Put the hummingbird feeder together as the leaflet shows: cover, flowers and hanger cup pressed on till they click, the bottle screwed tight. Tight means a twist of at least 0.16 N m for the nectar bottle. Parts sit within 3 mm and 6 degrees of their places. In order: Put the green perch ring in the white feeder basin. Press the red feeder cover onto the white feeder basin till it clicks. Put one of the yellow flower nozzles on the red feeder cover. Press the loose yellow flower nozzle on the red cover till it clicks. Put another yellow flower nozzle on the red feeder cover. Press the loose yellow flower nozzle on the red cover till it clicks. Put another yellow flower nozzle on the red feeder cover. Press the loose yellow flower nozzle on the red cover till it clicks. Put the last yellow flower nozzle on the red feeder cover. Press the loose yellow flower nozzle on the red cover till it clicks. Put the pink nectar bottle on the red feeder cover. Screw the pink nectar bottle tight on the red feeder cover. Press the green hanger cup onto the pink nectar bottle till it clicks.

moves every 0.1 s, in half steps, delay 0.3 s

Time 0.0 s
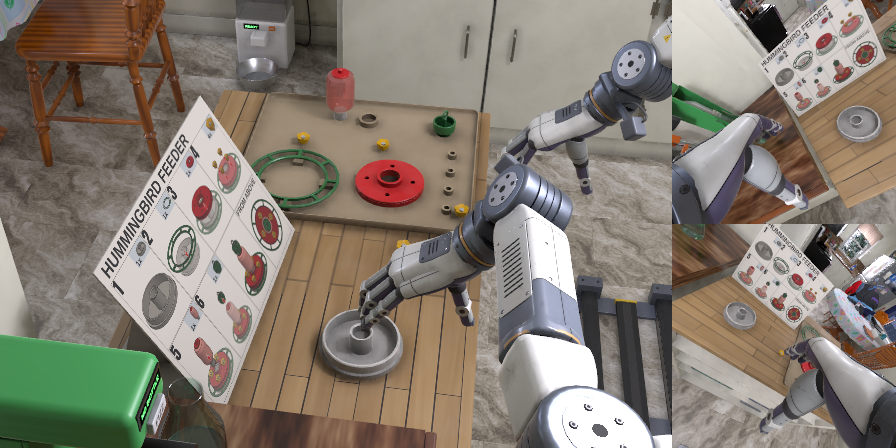C541 R583713522500600501401500516096t515488623i521606624m504606625r487607622l472604602e659603510 L530703447500600499599500484096t515512623i521394624m504394625r487393622l472396602e553654359

hold
B500497503
B500489510
B500478520
B500467530
B499458538
B498449546
B496442552
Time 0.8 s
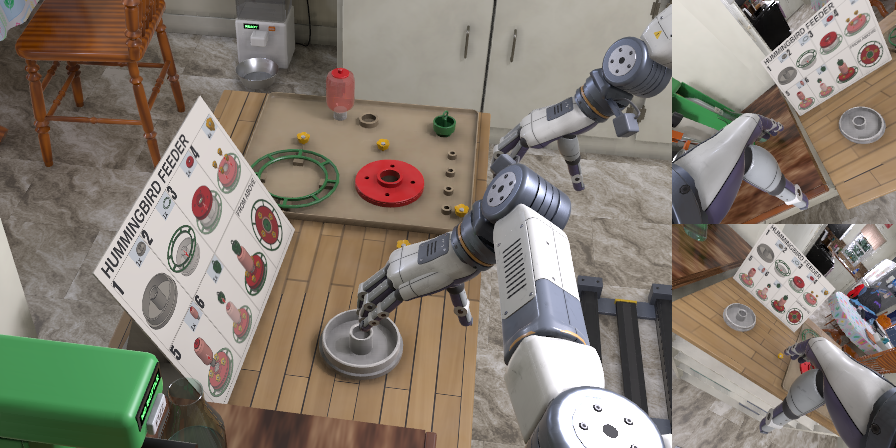C541 R579713524500600501401500512096t515488623i521606624m504606625r487607622l472604602e656603514 L529703447500600500599500488096t515512623i521394624m504394625r487393622l472396602e555654360

B492437557
B489435559
B487433561
B485435559
B482440557
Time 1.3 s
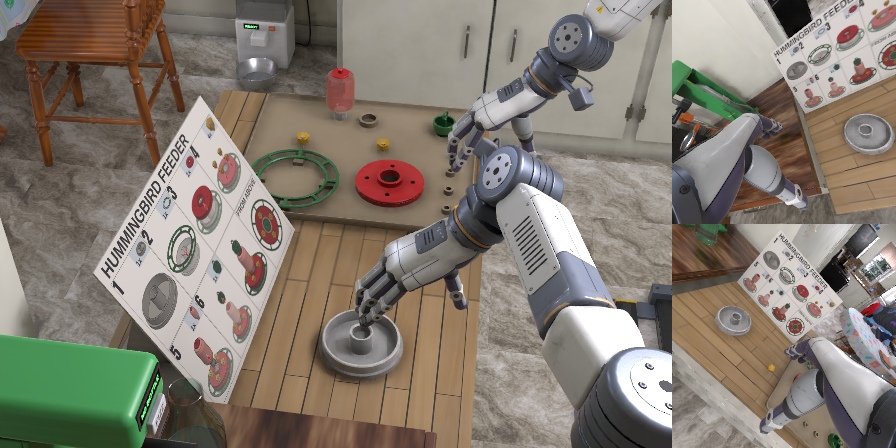C541 R564713537500600501400500494096t515488623i521606624m504606625r487607622l472604602e642603538 L529704452500600500600500507096t515512623i521394624m504394625r487393622l472396602e569654370

B481446553
B482453546
B483461538
B486470530
B490480521
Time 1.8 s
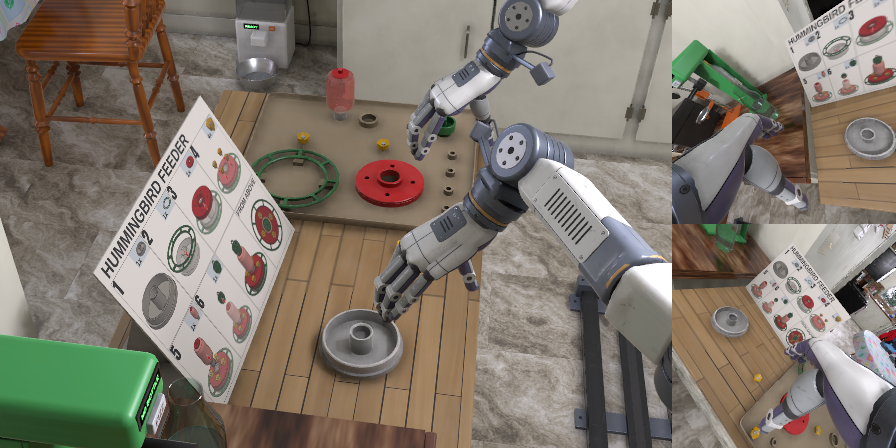C541 R550714547500600500404500473096t515488623i521606624m504606625r487607622l472604602e625603565 L534703456500600499596500528096t515512623i521394624m504394625r487393622l472396602e590654384

B494490511
hold
hold
hold
hold
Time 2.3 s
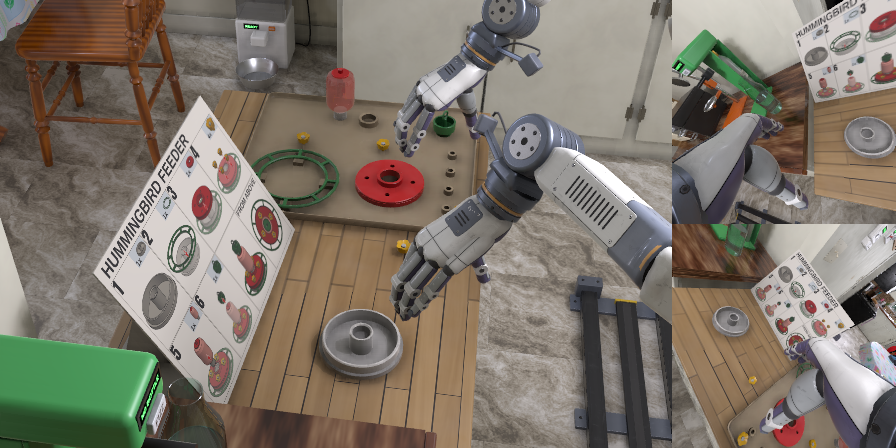C541 R546714550500600500406500465096t515488623i521606624m504606625r487607622l472604602e618603575 L538703458500600499594500535096t515512623i521394624m504394625r487393622l472396602e602654392

hold
hold
hold
hold
hold
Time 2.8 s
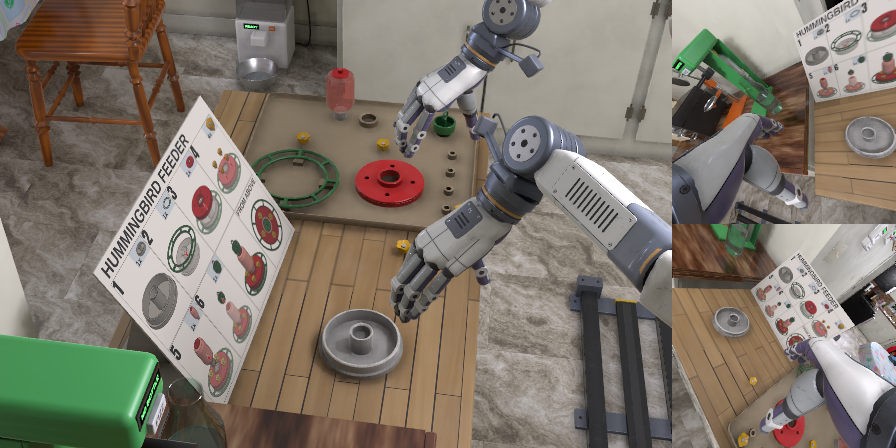C541 R546714549500600500406500465096t515488623i521606624m504606625r487607622l472604602e618603575 L538703457500600499594500535096t515512623i521394624m504394625r487393622l472396602e602654392

hold
hold
Ri499500500m500491500r500498500
Ri497500500m500470494r500475500l501490505
Ri495500500m501448474r501445484l504460505
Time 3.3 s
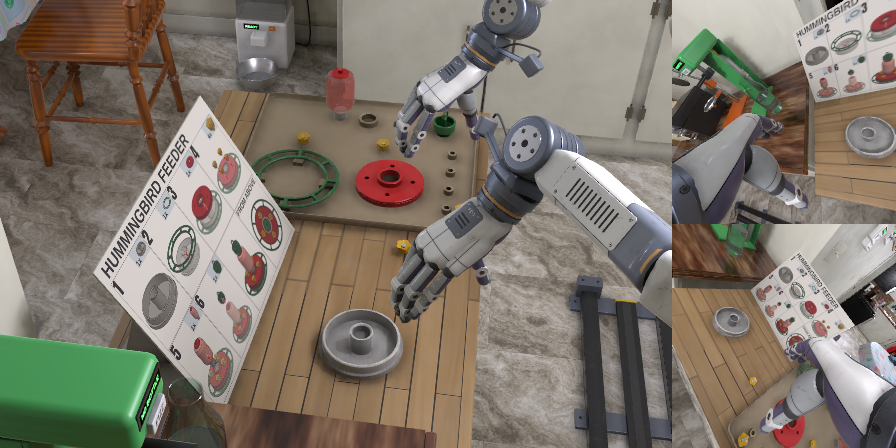C541 R546713549500600500406500465096t515488623i521606624m504606625r487607622l472604602e618603575 L538703457500600499594500535096t515512623i521394624m504394625r487393622l472396602e602654392

Ri495500500m502450454r502442458l507438483
Rm502471458r502463448l506449456
Rr501489463l503477457
Rr501499485l500498475
Rm500500498r501500495l500501494
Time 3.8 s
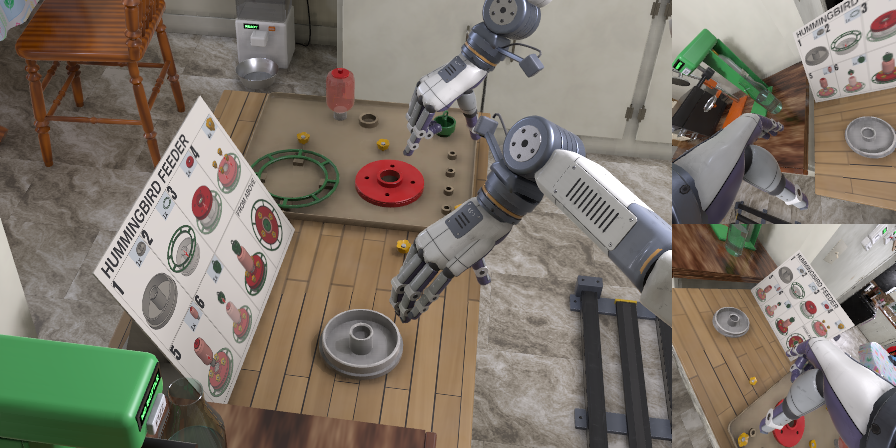C541 R547713549500600500406500465076t515488623i516605624m505552599r488551604l476561606e618603575 L538703457500600499594500535096t515512623i521394624m504394625r487393622l472396602e602654392

Rl501500498
Rr500500499l501500498
Rt500504501i500492501 L501500498
R493508505500506500500t500512501i500483498l500501498 L514500489
R481518511500514500500t500512501i500484496 L530500479
R469532518500522500500t500511499i500485486 L549500464
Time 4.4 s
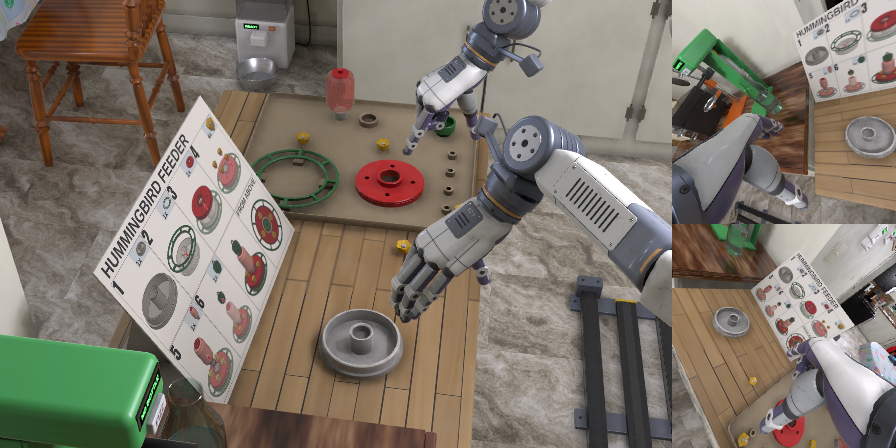C541 R547713549500600500406500465072t515488623i515605624m506544575r490540566l479538561e618603575 L538703457500600499594500535096t515512623i521394624m504394625r487393622l472396602e602654392

R460542523500530500500t500510493i501488485 L563500453
R456548527500534500500t500512486i501490489 L573500446
R452550530500536500500t501511484i501497496 L579500442
R452550530502536501500t500510488i500498499 L575500445
R452550530502536501500t499502501i501495499m500500499 L572500448
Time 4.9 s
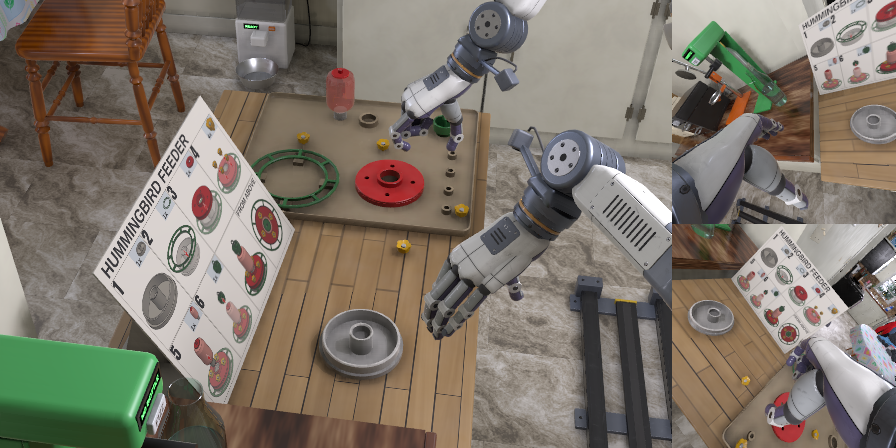C541 R540721553500600500402500483039t516507621i516578609m506544575r490540566l479539559e610606576 L549703449499600499594501535096t515512623i521394624m504394625r487393622l472396602e606653383

R452548530500536500500t499499501i500499500 L559500455
R449548531500536500500t500503498i500499500e444542495 L549500464
R449544531502536501500t501509495i500496499m500500498r500500498l500500498e451548505 L536500475
R449540533502536501500t501502497i500501500m500500501r500500501l500499500e457552510 L525500485
R446536534500538500500t501499500m500500501r500500501l500500501e460550505 L514500494
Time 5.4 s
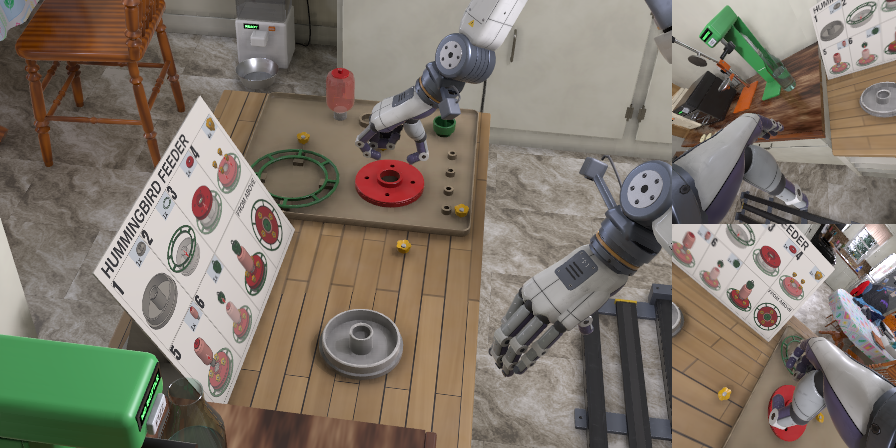C541 R527734561500600500401500515028t515516610i517573607m506544574r490540566l479539559e594616575 L567703435499600499594501535096t515512623i521394624m504394625r487393622l472396602e619653366

R443534535499536502500l500500501e461548499
R443528535502536501500e462544495
R441526536502536501500e462548495 L498500499
R441524536500536500500e465550494
R444526537500536500500
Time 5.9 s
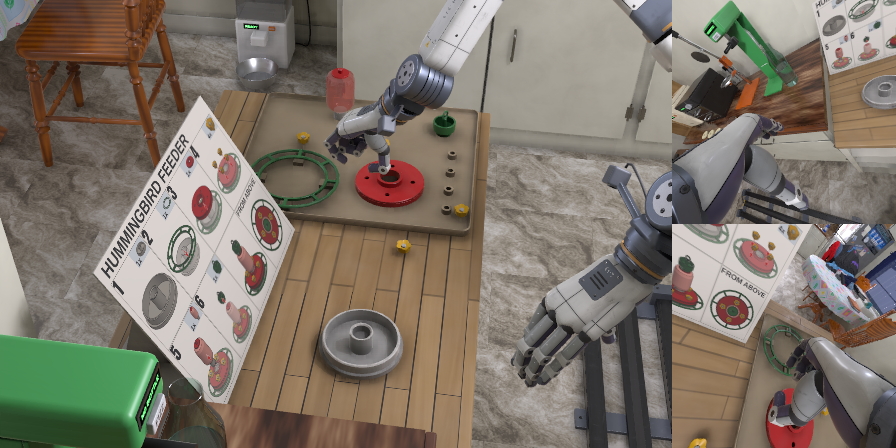C541 R513744570500600500412500547025t517519607i516574607m506544574r490540566l479539560e582628576 L572703433500600499594500535096t515512623i521394624m504394625r487393622l472396602e624653362

R455538529502528501500 L500500500
R468552520501520503500
R483558512
R494556504
R500544500500500500500
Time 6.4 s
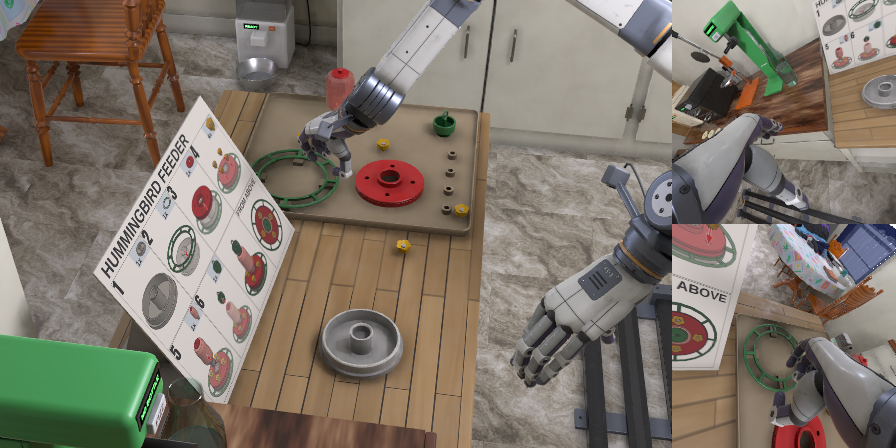C541 R499752578501600501429500571025t517519607i516574607m506544574r490540566l478539560e572641572 L572703432500600499594500535096t515512623i521394624m504394625r487393622l472396602e624653362

R501526498
R498512499
R498504499
hold
hold
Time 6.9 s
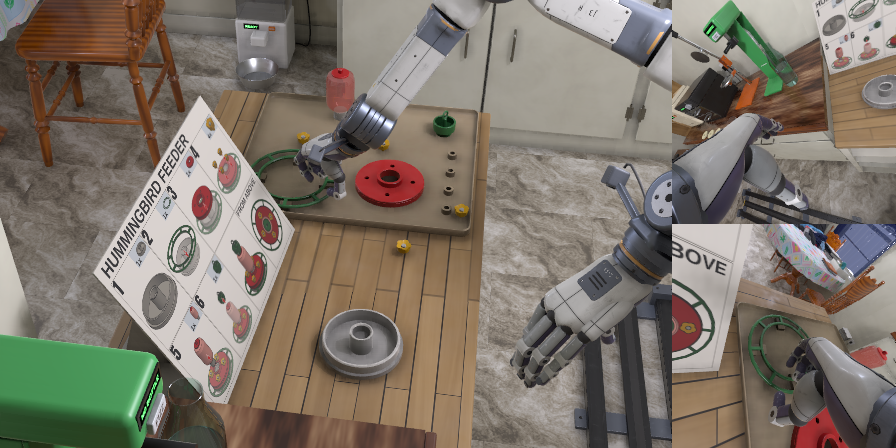C541 R498763579501600500431500573025t517519607i516574607m506544574r490540566l478539560e566651570 L572703433500600499594500535096t515512623i521394624m504394625r487393622l472396602e624653362

R500502500
R498508499
R498510499
R498512499
R498508499e493502488
R500506500e491498482
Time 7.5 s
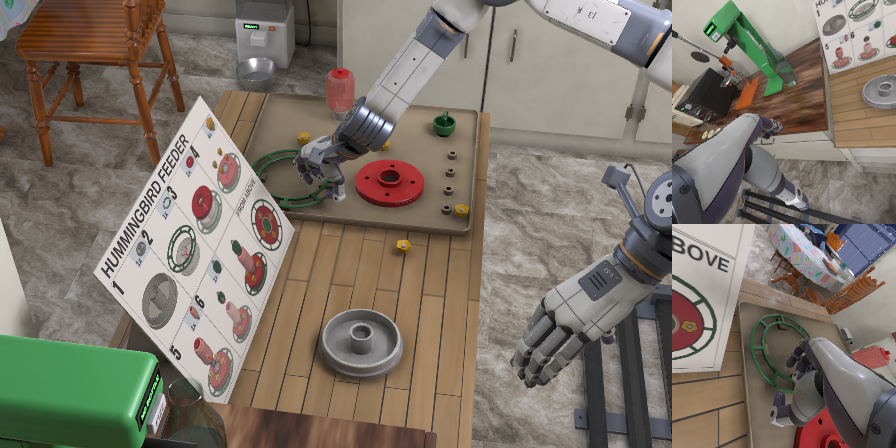C541 R498765579500600500431500572025t517519607i516574607m506544574r490540566l478539560e566652569 L572703432500600499594500535096t515512623i521394624m504394625r487393622l472396602e624653362

Re496496489
hold
hold
hold
R500500500t500503499i500497500
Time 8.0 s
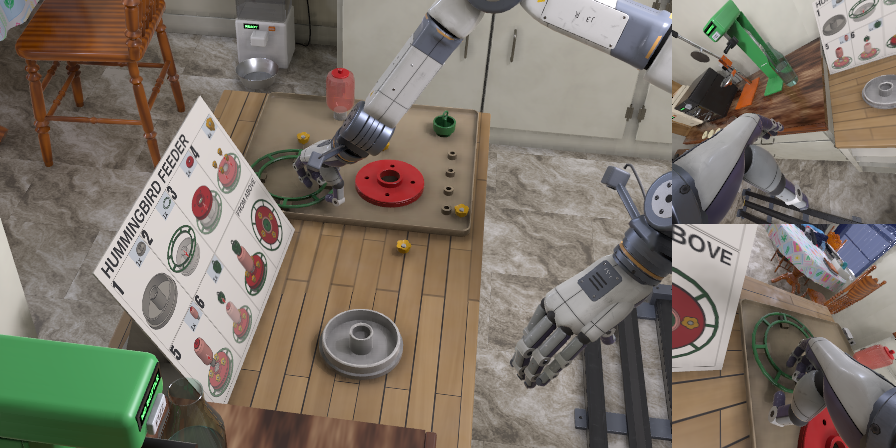C541 R497767579500600500431500572025t517519607i516574607m506544574r490540566l478539560e564653567 L572704432500600499594500535096t515512623i521394624m504394625r487393622l472396602e624653362

Rt501512500i501488501
hold
Rt501509500i502488500
Rt500505499i501494499
Rt500504500
Rt499500500
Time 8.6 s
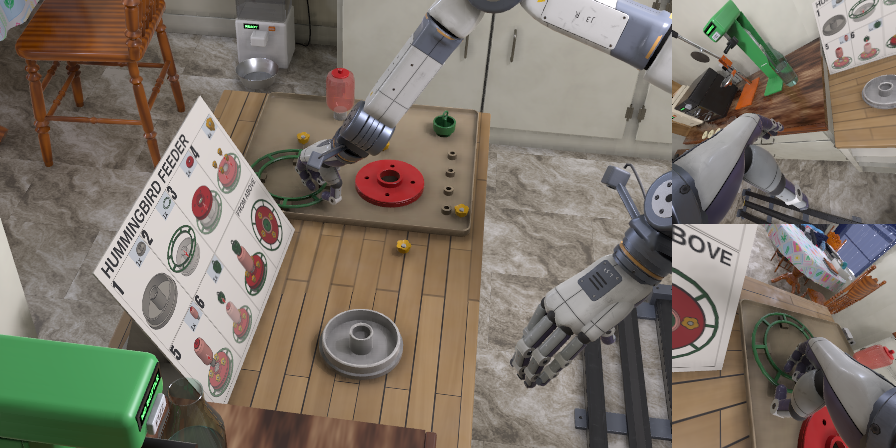C541 R497766579500600500431500573012t517528607i517565608m506544574r490540566l478539560e564653567 L572703432500600499594500535096t515512623i521394624m504394625r487393622l472396602e624653362

Rt500496499i501496499m500500499r500500499l500500499
Rt500502500i500499500m500499500r499500500l501500500
Rt501502499i500498499m500500499r500500499
Rt500501501i499501501m500500501r500500501
Rt500499499i500499500r501500500
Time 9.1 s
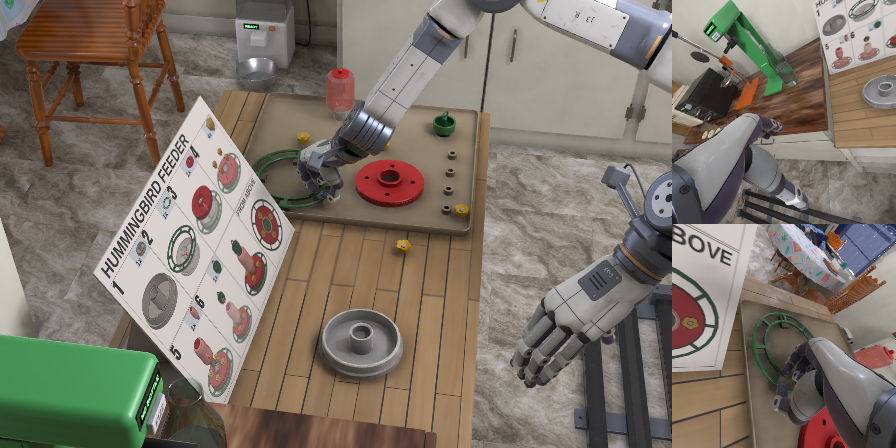C541 R497766579500600500431500573004t517531606i519558607m506544574r490540566l478539559e564653567 L572703432500600499594500535096t515512623i521394624m504394625r487393622l472396602e624653362

Rt500503499i500497499m500500498r500500498l500500498
Rt500502500i500501500m500501500r499500500l499500500
Rm500500501l500500501
Rr500500501l500500501
hold
Rt500496500i499504500
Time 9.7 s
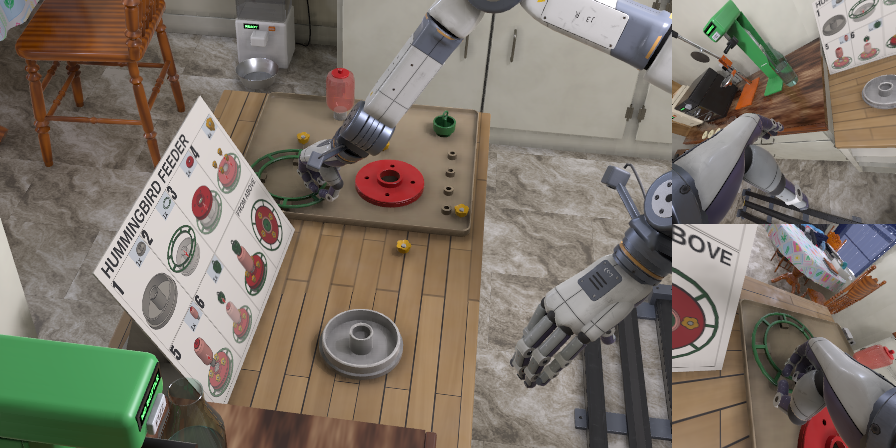C541 R497766579500600500431500573000t518535606i519556607m506544573r490540565l479539558e564653567 L572703432500600499594500535096t515512623i521394624m504394625r487393622l472396602e624653362

R500498500t499485501i498516500
hold
R500498500t499489500
R500496500e505500509
R500492500e509500518
R500488500e512498521
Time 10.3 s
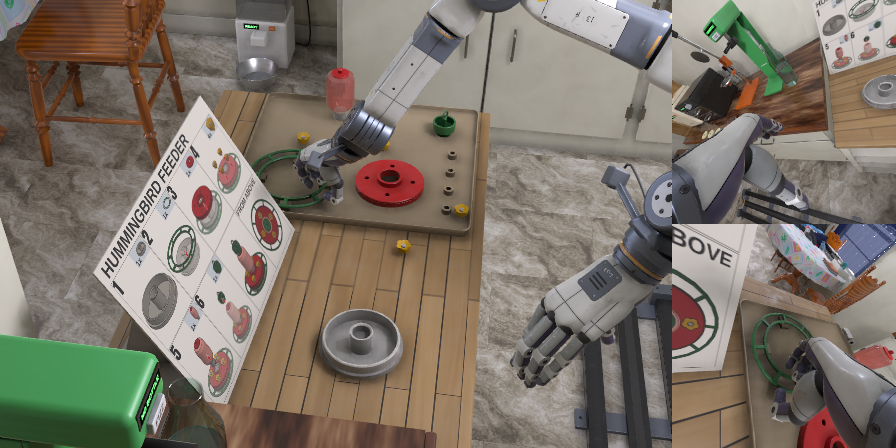C541 R497766579500600500431500573021t517522607i517573608m506543575r490540566l478539560e564652567 L572703432500600499594500535096t515512623i521394624m504394625r487393622l472396602e624653362

R500490500
hold
hold
hold
R499504502
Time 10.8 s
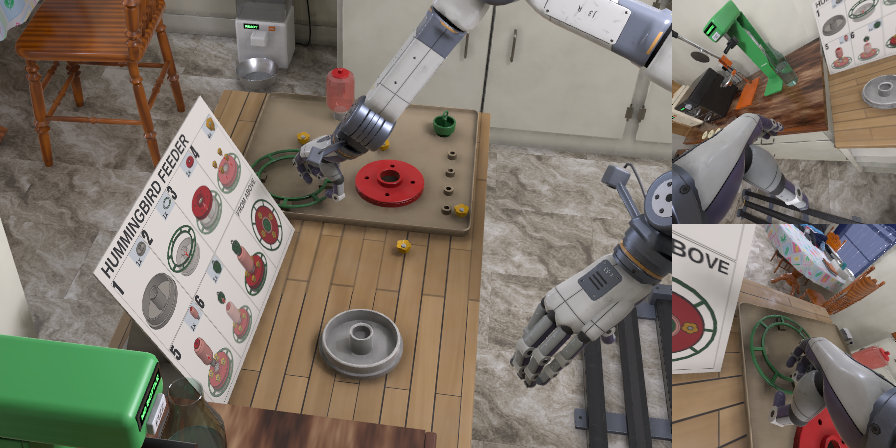C541 R498764579500600500431500572025t517519607i516574608m506543575r490540566l478539560e566652570 L572703433500600499594500535096t515512623i521394624m504394625r487393622l472396602e624653362

R501508503502500501500
R501510503
R502510501e493502488
R500508500500502500500e488496474
R500504500e489492472
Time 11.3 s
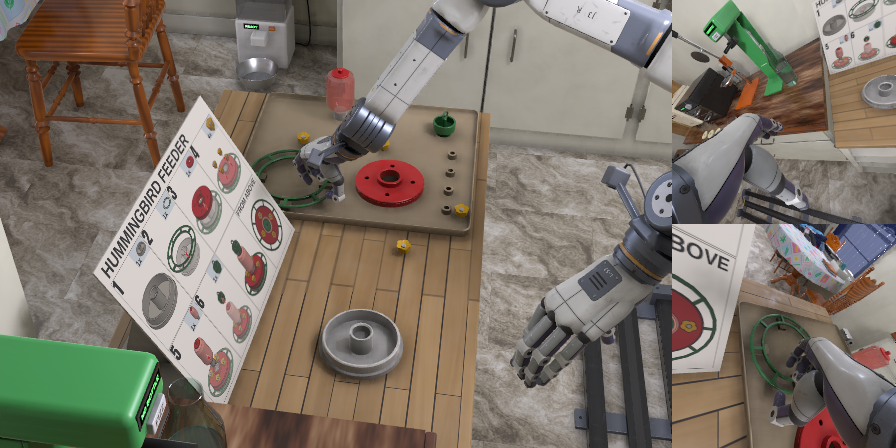C541 R497765579500600501431500573025t517519607i516574608m506543575r490540566l478539560e566653570 L572703432500600499594500535096t515512623i521394624m504394625r487393622l472396602e624653362

Re494498486
hold
hold
Rt500501500i500499500
Rt501512500i501488500
